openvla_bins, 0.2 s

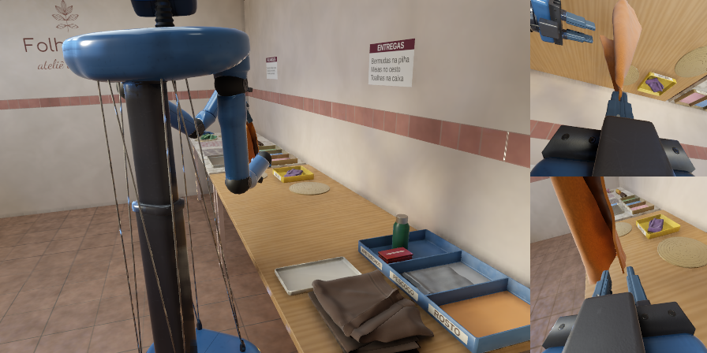R -30 -55 1949, -11 11 99, 99 -8 11, 30. L -83 -298 1986, 45 79 41, -38 -24 89, 3. Base. Camera 720, -4 -96 -28

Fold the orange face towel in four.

129 128 130 128 128 128 94 128 128 128 128 128 128 0 128 128 128
